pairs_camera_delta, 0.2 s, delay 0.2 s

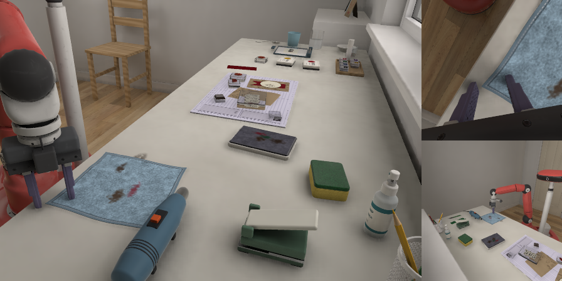R -283 100 602, -3 88 47, 88 -20 44, 44. Camera 1134, 3 -88 -47

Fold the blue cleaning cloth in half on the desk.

position x=+0 y=+1 z=+1 grip=-26
